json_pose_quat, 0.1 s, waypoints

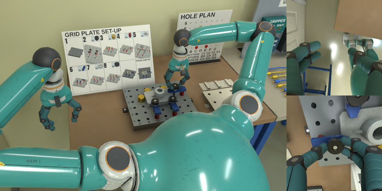R 425 -226 91, -1 0 -100, 32 95 0, 23, tips 0 -20 145, 12 20 146, -12 20 146. L 339 299 187, 0 0 -100, -10 -99 0, 54, tips 0 36 145, 12 -34 146, -12 -35 146. Base. Camera -269 360 787, 65 -39 -65, -49 -87 3
{"right": {"position": [0.425, -0.226, 0.091], "rotation": [0.004, -0.162, -0.987, -0.001], "gripper": 0.023, "thumb": [0.000, -0.020, 0.145], "index": [0.012, 0.020, 0.146], "middle": [-0.012, 0.020, 0.146]}, "left": {"position": [0.339, 0.299, 0.187], "rotation": [0.001, -0.999, 0.050, -0.002], "gripper": 0.054, "thumb": [0.000, 0.036, 0.145], "index": [0.012, -0.034, 0.146], "middle": [-0.012, -0.035, 0.146]}, "base": [0.000, 0.000, 0.000]}

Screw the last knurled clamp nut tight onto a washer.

{"right": {"position": [0.425, -0.227, 0.093], "rotation": [0.004, -0.149, -0.989, -0.001], "gripper": 0.010, "thumb": [0.000, -0.021, 0.145], "index": [0.012, 0.021, 0.146], "middle": [-0.012, 0.021, 0.146]}, "left": {"position": [0.340, 0.299, 0.187], "rotation": [0.002, -0.999, 0.049, 0.003], "thumb": [0.000, 0.037, 0.145], "middle": [-0.012, -0.036, 0.146]}, "base": [-0.001, 0.000, 0.000]}
